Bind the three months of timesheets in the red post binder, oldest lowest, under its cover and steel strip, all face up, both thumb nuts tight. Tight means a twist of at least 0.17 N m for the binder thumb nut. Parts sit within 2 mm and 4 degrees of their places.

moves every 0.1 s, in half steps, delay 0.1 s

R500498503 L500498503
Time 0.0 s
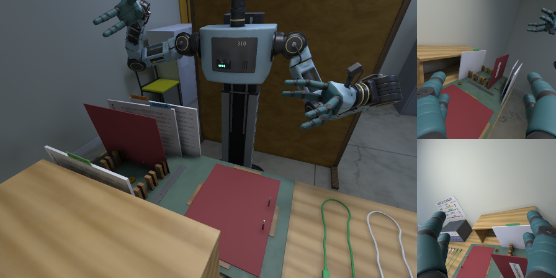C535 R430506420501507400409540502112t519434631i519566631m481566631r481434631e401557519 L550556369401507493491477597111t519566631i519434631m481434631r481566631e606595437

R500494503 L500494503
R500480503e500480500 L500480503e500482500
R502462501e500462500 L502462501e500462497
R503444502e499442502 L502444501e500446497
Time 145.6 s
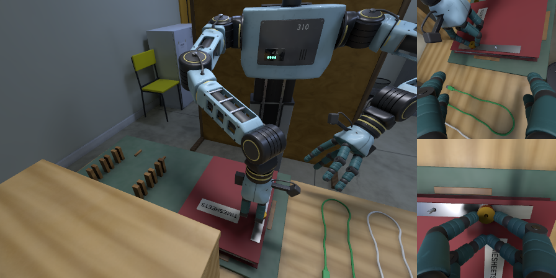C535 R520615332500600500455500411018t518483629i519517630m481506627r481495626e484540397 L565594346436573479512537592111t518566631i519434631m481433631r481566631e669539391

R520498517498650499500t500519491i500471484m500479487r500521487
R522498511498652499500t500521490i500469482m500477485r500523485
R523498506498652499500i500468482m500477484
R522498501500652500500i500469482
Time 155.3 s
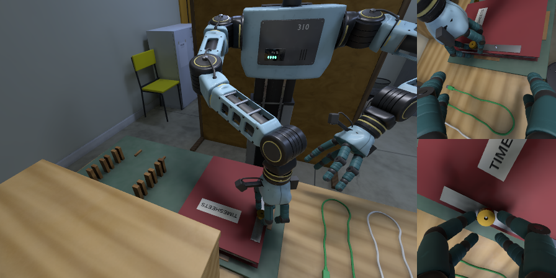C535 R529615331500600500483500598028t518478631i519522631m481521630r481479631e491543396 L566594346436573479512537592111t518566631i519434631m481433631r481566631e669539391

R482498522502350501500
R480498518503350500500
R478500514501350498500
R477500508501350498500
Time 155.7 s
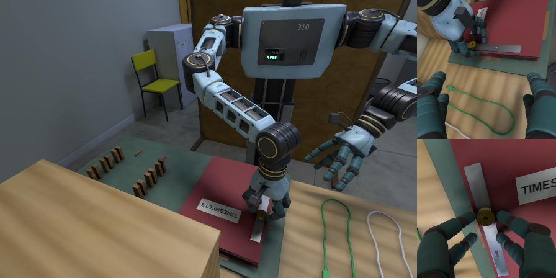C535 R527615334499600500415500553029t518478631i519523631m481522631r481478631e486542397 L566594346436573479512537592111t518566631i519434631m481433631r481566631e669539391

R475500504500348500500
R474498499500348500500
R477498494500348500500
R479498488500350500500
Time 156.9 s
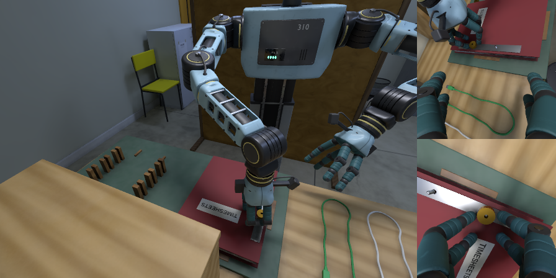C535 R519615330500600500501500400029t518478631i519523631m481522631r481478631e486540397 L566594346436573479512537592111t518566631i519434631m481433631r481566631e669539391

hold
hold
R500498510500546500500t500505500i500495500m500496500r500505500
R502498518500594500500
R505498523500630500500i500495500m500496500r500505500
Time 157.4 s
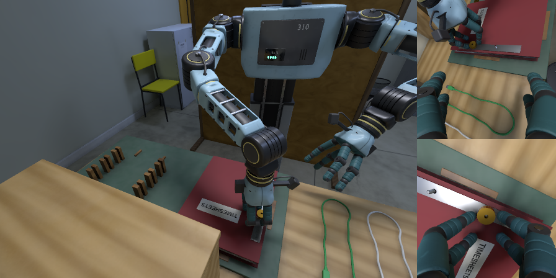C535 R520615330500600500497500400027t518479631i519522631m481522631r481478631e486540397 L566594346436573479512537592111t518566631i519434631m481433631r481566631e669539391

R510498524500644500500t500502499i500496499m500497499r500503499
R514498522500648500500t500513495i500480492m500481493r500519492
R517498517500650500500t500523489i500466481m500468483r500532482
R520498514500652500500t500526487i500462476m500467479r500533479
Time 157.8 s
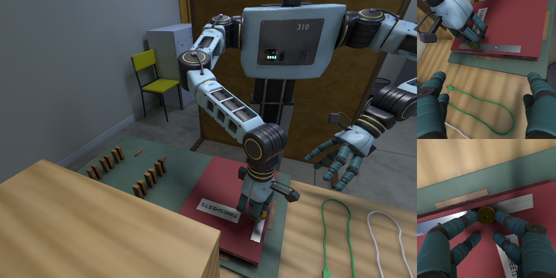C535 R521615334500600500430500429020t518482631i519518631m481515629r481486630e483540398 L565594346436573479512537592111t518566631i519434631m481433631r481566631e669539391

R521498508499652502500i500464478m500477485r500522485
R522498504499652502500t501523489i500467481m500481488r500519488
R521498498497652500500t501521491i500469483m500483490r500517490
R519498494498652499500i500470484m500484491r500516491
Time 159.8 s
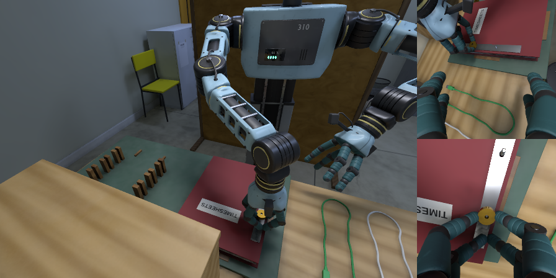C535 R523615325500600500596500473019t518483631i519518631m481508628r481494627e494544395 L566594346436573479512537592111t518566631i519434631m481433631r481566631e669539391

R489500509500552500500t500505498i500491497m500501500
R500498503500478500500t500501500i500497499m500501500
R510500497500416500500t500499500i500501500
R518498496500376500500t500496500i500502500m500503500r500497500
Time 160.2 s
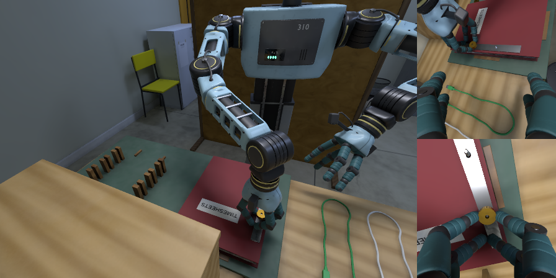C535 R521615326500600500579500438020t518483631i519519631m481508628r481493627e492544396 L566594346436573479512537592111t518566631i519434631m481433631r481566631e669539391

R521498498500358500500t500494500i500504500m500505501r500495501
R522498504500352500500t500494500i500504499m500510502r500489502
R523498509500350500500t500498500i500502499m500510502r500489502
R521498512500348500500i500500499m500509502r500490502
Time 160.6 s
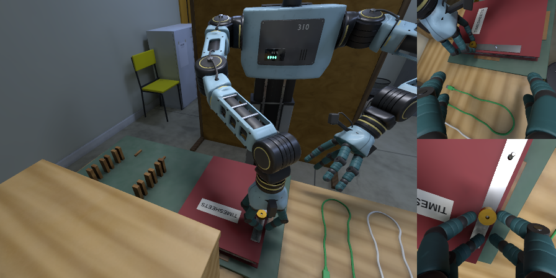C535 R524615325500600500600500506029t518477631i519523631m481513628r481488628e496543395 L566594346436573479512537592111t518566631i519434631m481433631r481566631e669539391

R520498517500348500500i500499500r500494502
R515498520500348500500m500504501
R511498523500350500500r500498501
R506498526500350500500
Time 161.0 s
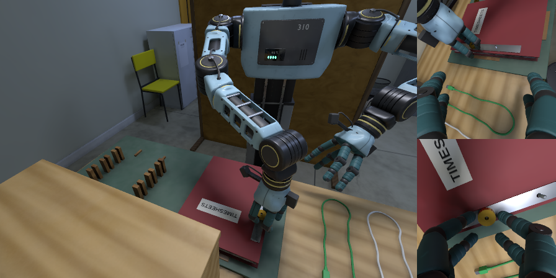C535 R528615327499600500562500579030t518477631i519523631m481521630r481479631e495543395 L566594346436573479512537592111t518566631i519434631m481433631r481566631e669539391

R503500527500350500500
R496500526500348500500
R491498526501348498500
R485498524502350501500
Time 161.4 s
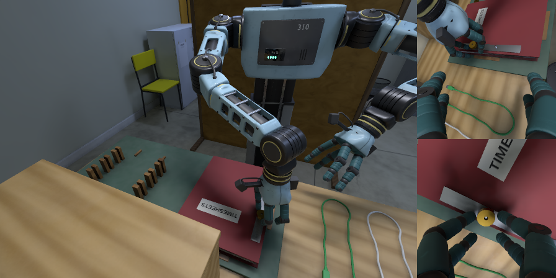C535 R529615331499600499483500599029t518477631i519523631m481522631r481478631e491543396 L566594346436573479512537592111t518566631i519434631m481433631r481566631e669539391

R482498522502350501500
R480498518502350501500
R478500514501350498500
R477500508501348498500
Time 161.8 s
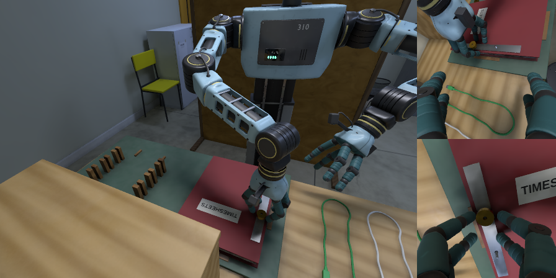C535 R526615334499600500415499553029t518477631i519523631m481523631r481478631e486542397 L566594346436573479512537592111t518566631i519434631m481433631r481566631e669539391

R475498504501348498500
R477498498500348500500
R477498494500350500500
R479498488500350500500
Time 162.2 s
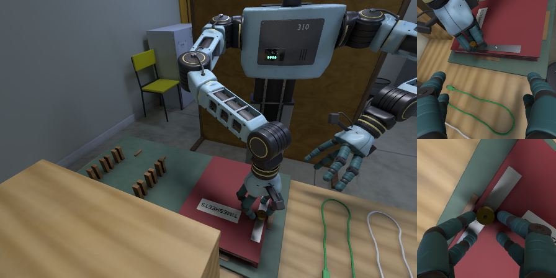C535 R523615335500600500404500472029t518477631i519523631m481523631r481478631e483541398 L565594346436573479512537592111t518566631i519434631m481433631r481566631e669539391

R482498484500350500500
R487498483500348500500
R490500483500364500500t500505500i500495500m500496500r500505500
R496500495500442500500
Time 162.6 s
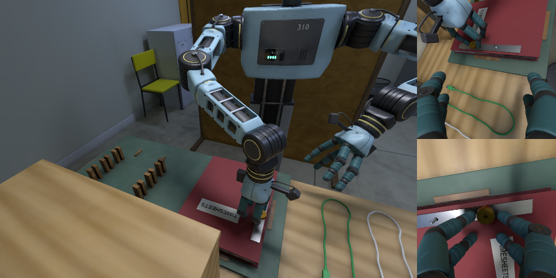C535 R520615332500600500457500410029t518477631i519523631m481523631r481478631e484540397 L565594346436573479512537592111t518566631i519434631m481433631r481566631e669539391

R501500508500532500500t500505500
R506498519499602502500t501500500i500496500m500496500r500503500
R509498521499634502500t500510496i500484494m500485495r500515494
R515498520500646500500t500521490i500469484m500471485r500530484
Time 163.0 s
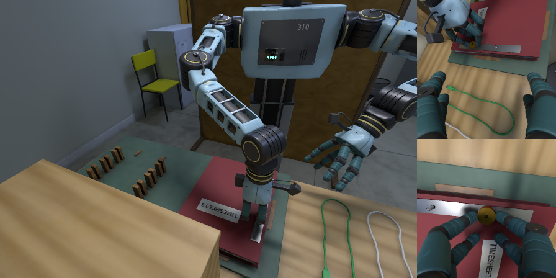C535 R520615332500600500463500407022t518481631i519519631m481518631r481483631e484540397 L565594346436573479512537592111t518566631i519434631m481433631r481566631e669539391

R517500517498650499500t500527486i500463477m500466479r500534478
R520498514498652499500t500523489i500467481m500479487r500521487
R521498508498652499500t500522490i500468482m500481489r500519489
R520498502500652500500t500521491i500469484m500483490r500517490
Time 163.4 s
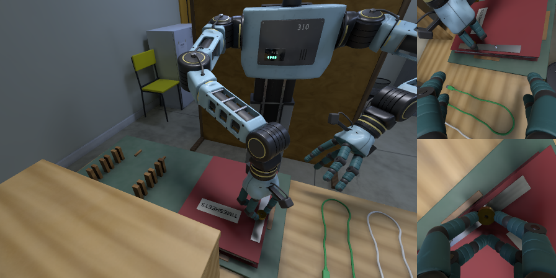C535 R523615335500600500407500464017t518483630i519517630m481506626r481496626e483541398 L566594346436573479512537592111t518566631i519434631m481433631r481566631e669539391

R521498498500652500500i500471485m500484491r500516491
R519498494500652500500t501520492i500472486m500485492r500515492
R517498490500652500500t501519493i500473487m500486493r500514493
R513498485498652499500t501518493i500474487m500487493r500513493
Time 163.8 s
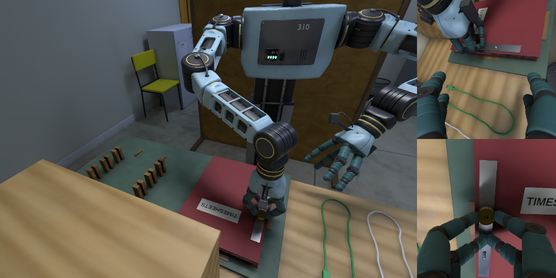C535 R527615334500600500411500545018t518483630i519517630m481506626r481496626e486542397 L566594346436573479512537592111t518566631i519434631m481433631r481566631e669539391

R508498481497652500500i500476489m500488494r500512494
R504498481499652502500t500516494i500478490m500490495r500510495
R498498479499652502500t500515495i500479491m500492496r500508496
R494498478500652500500t500514495i500481492m500493496r500507496
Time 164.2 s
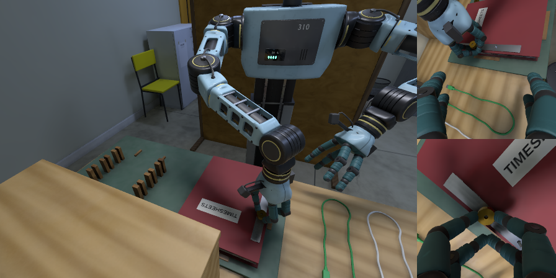C535 R529615331500600500475500597018t519483630i519517630m481507627r481495627e491543396 L566594346436573479512537592111t518566631i519434631m481433631r481566631e669539391

R490498480499652502500t500513496i500482493m500494497r500506497
R483498483499652502500t500512496i500483493m500495498r500504498
R480498486499650502500t500511496m500496498r500503498
R475498490498650499500t501510497i500485494m500497499r500502499
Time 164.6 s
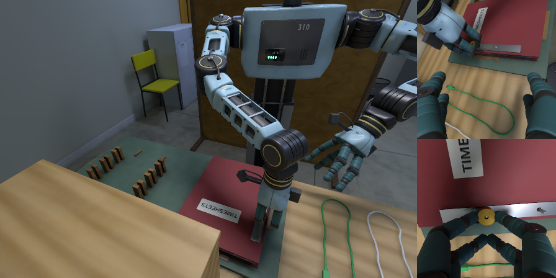C535 R528615327500600500555500583018t518483631i519518631m481507627r481495627e495543395 L566594346436573479512537592111t518566631i519434631m481433631r481566631e669539391

R475498494498652499500t501509497i500486495m500498499r500501499
R473500500500652500500t501508497m500499500r500501500
R472500505500652500500i500487496
R473500510500652500500t500507498m500499500r500501500
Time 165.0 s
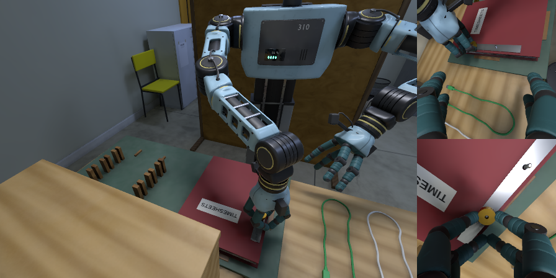C535 R525615325500600500599500514019t519483631i519518631m481507627r481494627e496543395 L566594346436573479512537592111t518566631i519434631m481433631r481566631e669539391

R476498513500644500500m500499500
R482498512500604500500i500487495m500500499r500500499
Ri500488496m500501500r500499500
R494500505500524500500t500506498i500489496
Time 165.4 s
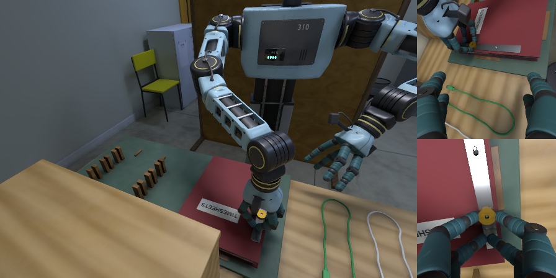C535 R521615326500600500581500441019t518483631i519519631m481508628r481494627e492544396 L565594346436573479512537592111t518566631i519434631m481433631r481566631e669539391

hold
Rt500505499i500490497m500502501r500498501
R498498503t500503499i500493498m500505502r500495502
hold
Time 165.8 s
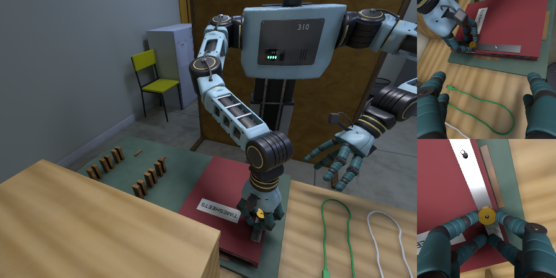C535 R521615327500600500574500433019t518483631i519519631m481509628r481493628e492544396 L566594346436573479512537592111t518566631i519434631m481433631r481566631e669539391

R502498501500474500500t500502500i500496499m500501501r500499501
R508498499500430500500t500501500i500499500m500497499r500503499
R515500496500388500500t500498500i500502500m500499499r500501499
R520500497500364500500t500496500i500504500m500502499r500498499
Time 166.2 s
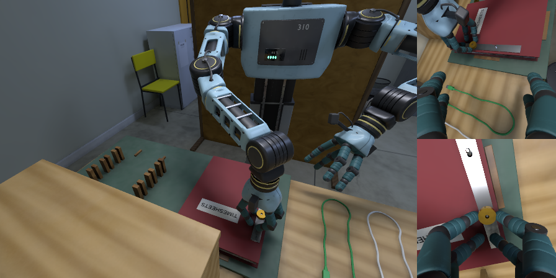C535 R521615326500600500582500443021t518482631i519520632m481512629r481490629e492544396 L566594346436573479512537592111t518566631i519434631m481433631r481566631e669539391

R522500501500354500500t500495500m500504500r500496500
R524498505500350500500t500497500
R523498509500350500500i500500499m500506501r500493501
R521498515500350500500m500507502r500492502
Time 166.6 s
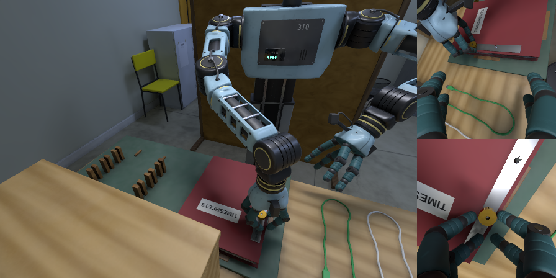C535 R525615326500600500599500517029t518478631i519523632m481514629r481488628e496543395 L566594346436573479512537592111t518566631i519434631m481433631r481566631e669539391

R518498520500348500500m500507502r500492502
R514498522500348500500
R508498523500348500500
R504498525500350500500r500498501
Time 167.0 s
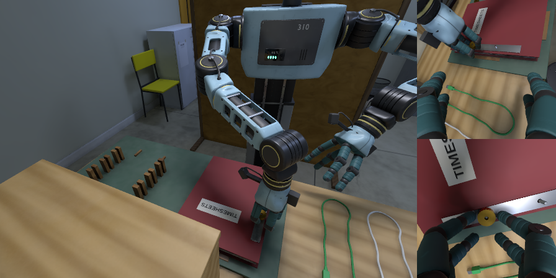C535 R528615328499600500553500585029t518478631i519523631m481521630r481480630e495543395 L566594346436573479512537592111t518566631i519434631m481433631r481566631e669539391

R500498527500350500500
R493498527501350498500m500501500
R489498526501350498500r500499500
R484500523500350500500
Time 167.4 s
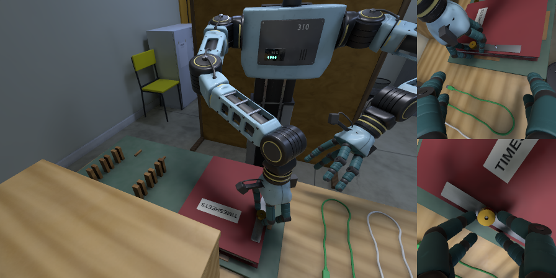C535 R529615331499600500473500596029t518478631i519523631m481522631r481478631e490543396 L566594346436573479512537592111t518566631i519434631m481433631r481566631e669539391

R482500519500348500500
R480498515500348500500
R477498511502348501500
R475498507502350501500
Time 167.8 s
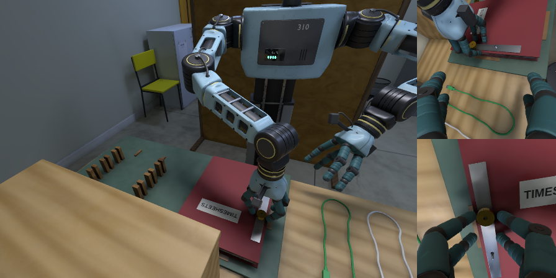C535 R526615334500600499410500543029t518478631i519523631m481522631r481477631e485542397 L566594346436573479512537592111t518566631i519434631m481433631r481566631e669539391

R474498501502350501500
R476498495501350498500
R477498491501350498500
R480500486500348500500
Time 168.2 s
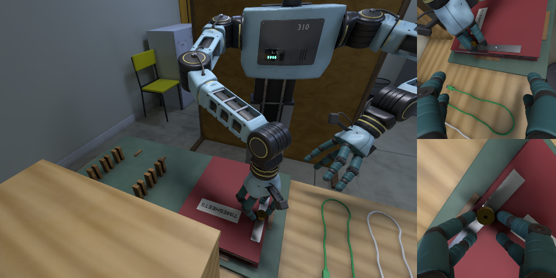C535 R522615334499600500407499462029t518478631i519523631m481522631r481477631e483541398 L565594346436573479512537592111t518566631i519434631m481433631r481566631e669539391

R484500484500348500500
R488500482500348500500
R493498485500374500500t500499500
R497498490500418500500
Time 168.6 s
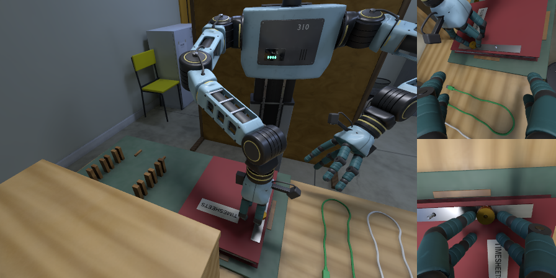C535 R520615332500600500467500406029t518478631i519523631m481522631r481477631e484540397 L565594346436573479512537592111t518566631i519434631m481433631r481566631e669539391

R500498500500486500500t500505500i500496500m500496500r500505500
R502498511500556500500t500505500
R505498521499608502500t500505500m500496500
R505500523499636502500t501500500i500496500m500496500r500503500
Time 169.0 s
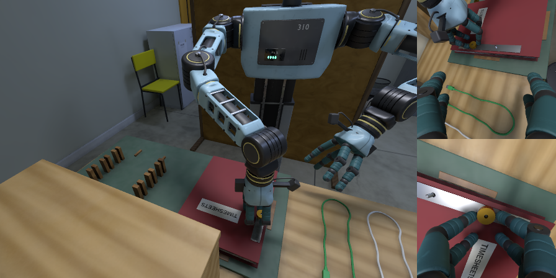C535 R520615331500600500489500401024t518481631i519520631m481520631r481480631e486540397 L566594346436573479512537592111t518566631i519434631m481433631r481566631e669539391

R511500523500646500500t500508497i500489496m500489496r500511496
R516500519498650499500t500519492i500474488m500475488r500526488
R520500514498650499500t500528485i500463477m500466478r500535477
R520498510498652499500t500525488i500466481m500476485r500525484
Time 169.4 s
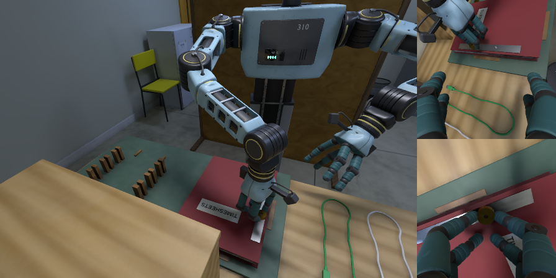C535 R521615334500600500423500437019t518482631i519517630m481509627r481492628e483541398 L565594346436573479512537592111t518566631i519434631m481433631r481566631e669539391

R521498505500652500500t500523489i500468483m500481489r500519488
R522498501500652500500t500522490i500470484m500483490r500517490
R521498495500652500500t500521491i500471485m500484491r500516491
R519498491499652502500t501520492i500472486m500485492
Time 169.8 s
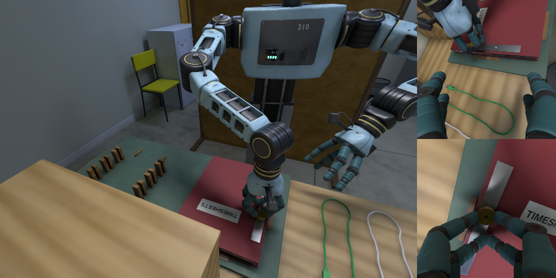C535 R525615335500600500401500516017t518483630i519517630m481505626r481495626e485542397 L566594346436573479512537592111t518566631i519434631m481433631r481566631e669539391

R515498486499652502500r500515492
R512498484497652500500t501519492i500474487m500486493r500514492
R507498480498652499500t500519493i500475488m500487494r500513493
R501498478498652499500t500518493i500476489m500488494r500512494
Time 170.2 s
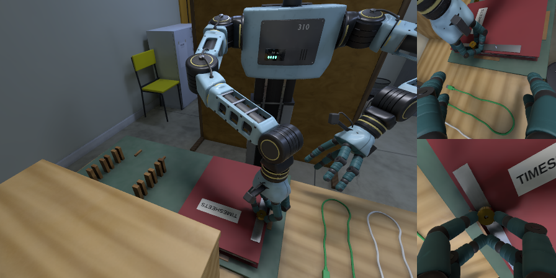C535 R529615333499600500446499584018t519483630i519517630m481506626r481495626e489543396 L566594346436573479512537592111t518566631i519434631m481433631r481566631e669539391

R496498478500652500500t500517494i500477490m500489495r500511495
R491498479499652502500t500515494i500479491m500491495r500510495
R487498481499652502500t500514495i500480492m500493497r500508496
R482498484499652502500t500512496i500482493m500495498r500506497
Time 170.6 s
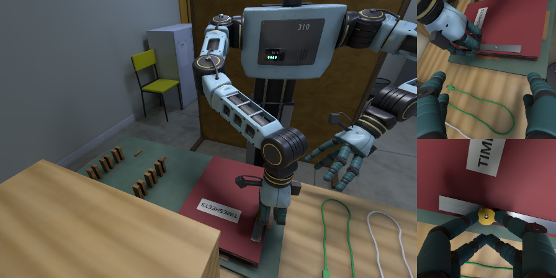C535 R529615329500600500527500596018t518483630i519517630m481506627r481494627e494543395 L566594346436573479512537592111t518566631i519434631m481433631r481566631e669539391

R479498488499650502500t501511497i500484494m500496499r500504498
R474498491500650500500t501510497i500485495m500497499r500503499
R474498496500652500500t501509497i500486495m500498499r500502499
R473498500500652500500t500507498i500489496m500501500r500499500
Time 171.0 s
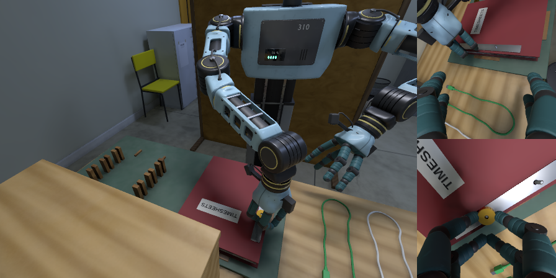C535 R527615326500600500589500545019t518483631i519518631m481506627r481494627e497543395 L566594346436573479512537592111t518566631i519434631m481433631r481566631e669539391

R473498507499652502500t500505499i500491497m500503501r500498501
R475498511499652502500t500504499i500493498m500504502r500496502
R483500510500600500500t500502500i500496499m500501501r500499501
R497500505500510500500t500500499i500499500m500498499r500501499
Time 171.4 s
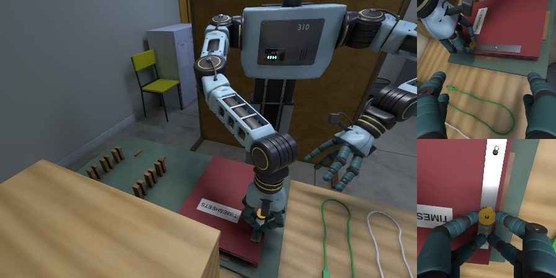C535 R522615326499600500593501463020t518483631i519519631m481509628r481492628e494544395 L566594346436573479512537592111t518566631i519434631m481433631r481566631e669539391

R510500500500426500500t500498500i500502500m500500499r500500499
R518498498500374500500t500496499i500504499m500503499r500497499
R522498501500354500500t500494500i500505500m500509501r500491501
R523498506500348500500t500496500i500504500m500511502r500489502
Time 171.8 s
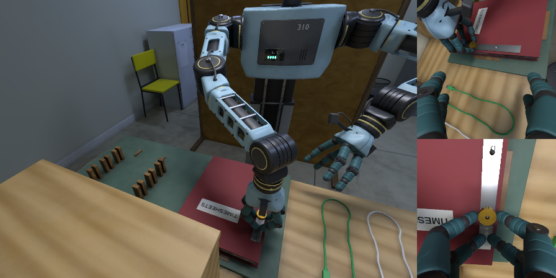C535 R523615326500600500597501477025t518481631i519521631m481509628r481491628e495544395 L566594346436573479512537592111t518566631i519434631m481433631r481566631e669539391

R522498511500346500500i500501500m500510502r500490502
R521498515500346500500i500499500m500507502r500493502
R516498519500346500500
R511498523500346500500i500498500r500497501
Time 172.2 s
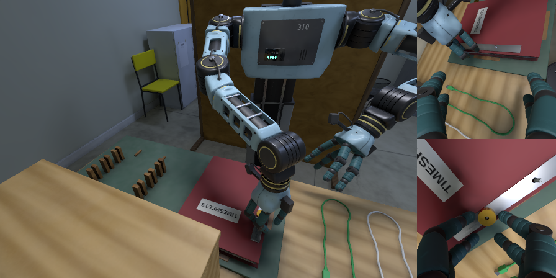C535 R527615326499600500582500558032t518477631i519525631m481520630r481480630e496543395 L566594346436573479512537592111t518566631i519434631m481433631r481566631e669539391

R507498525500344500500
R503500527500344500500
R497498528501346498500m500501500
R493498527501346498500
